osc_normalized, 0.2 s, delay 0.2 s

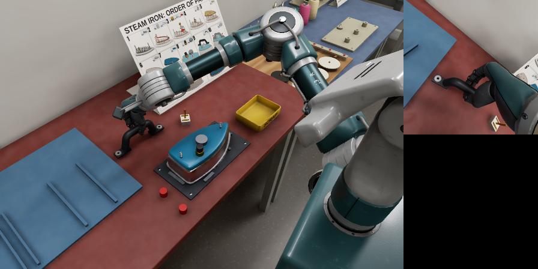R 627 -114 66, 0 0 -100, 98 -18 0, 17, tips 15 28 124, 24 60 126, 6 61 125, -10 43 56, -22 42 51. Base. Camera 113 308 707, 38 -57 -72, -83 -56 0

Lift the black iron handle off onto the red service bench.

[0.002, 0.000, -0.009, 0.000, 0.000, 0.000, 0.94, 0.000, 0.000, 0.000, 0.000, 0.000, 0.000, 0.000, 0.000, 0.000, 0.000, 0.000, 0.000, 0.000, 0.000, 0.000, 0.000, 0.000, 0.000]
